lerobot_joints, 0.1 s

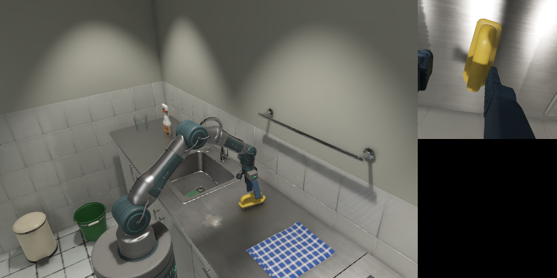R joints -50 46 82 -2 46 16, 459 507 1011, 7 5 -100, -59 81 0, 76. Torso joints 287. Camera 597 -797 1993, -23 86 -45, 97 23 -6
{"j1.pos": -50.3, "j2.pos": 46.3, "j3.pos": 82.3, "j4.pos": -1.8, "j5.pos": 46.4, "j6.pos": 15.6, "grip.pos": 85, "t1.pos": 286.7}

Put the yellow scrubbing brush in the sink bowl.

{"j1.pos": -50.2, "j2.pos": 48.7, "j3.pos": 82.4, "j4.pos": -2.0, "j5.pos": 43.6, "j6.pos": 15.9, "grip.pos": 85, "t1.pos": 286.7}
